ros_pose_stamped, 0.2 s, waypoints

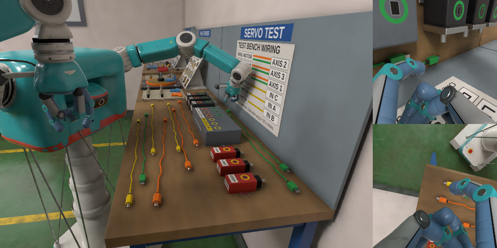R 377 -302 1088, 0 0 -100, 0 100 0, 0, tips 0 26 80, 32 0 123, 0 32 123, 14 0 93. L 511 539 945, -33 59 -74, -89 7 46, 0, tips 0 -25 80, 25 0 123, 0 -25 123, 15 0 95. Base. Camera 721 -563 1256, -35 85 -39, 93 38 0
right_pose: {position: {x: 0.3766, y: -0.3019, z: 1.0877}, orientation: {x: 0.000, y: -1.000, z: 0.000, w: 0.001}}
right_gripper: {position: 0.0000}
right_thumb: {thumb_x: 0.0000, thumb_y: 0.0260, thumb_z: 0.0801}
right_index: {index_x: 0.0322, index_y: 0.0000, index_z: 0.1235}
right_middle: {middle_x: 0.0000, middle_y: 0.0322, middle_z: 0.1235}
right_ring: {ring_x: 0.0144, ring_y: 0.0000, ring_z: 0.0931}
left_pose: {position: {x: 0.5114, y: 0.5387, z: 0.9447}, orientation: {x: -0.578, y: 0.731, z: 0.358, w: 0.056}}
left_gripper: {position: 0.0000}
left_thumb: {thumb_x: 0.0000, thumb_y: -0.0250, thumb_z: 0.0799}
left_index: {index_x: 0.0249, index_y: 0.0000, index_z: 0.1235}
left_middle: {middle_x: 0.0000, middle_y: -0.0248, middle_z: 0.1235}
left_ring: {ring_x: 0.0146, ring_y: 0.0000, ring_z: 0.0945}
base: {forward: 0.0000, left: 0.0000, turn_left: 0.000}

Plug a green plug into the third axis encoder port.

right_pose: {position: {x: 0.3763, y: -0.3008, z: 1.0885}, orientation: {x: 0.000, y: -1.000, z: 0.000, w: 0.000}}
right_gripper: {position: 0.0009}
right_thumb: {thumb_x: 0.0000, thumb_y: 0.0238, thumb_z: 0.0852}
right_index: {index_x: 0.0318, index_y: 0.0000, index_z: 0.1234}
right_middle: {middle_x: 0.0000, middle_y: 0.0318, middle_z: 0.1234}
right_ring: {ring_x: 0.0180, ring_y: 0.0000, ring_z: 0.0849}
left_pose: {position: {x: 0.5139, y: 0.5438, z: 0.9352}, orientation: {x: -0.579, y: 0.731, z: 0.358, w: 0.056}}
left_thumb: {thumb_x: 0.0000, thumb_y: -0.0234, thumb_z: 0.0836}
left_index: {index_x: 0.0247, index_y: 0.0000, index_z: 0.1235}
left_middle: {middle_x: 0.0000, middle_y: -0.0247, middle_z: 0.1235}
left_ring: {ring_x: 0.0187, ring_y: 0.0000, ring_z: 0.0863}
base: {forward: -0.0006, left: 0.0000, turn_left: 0.001}
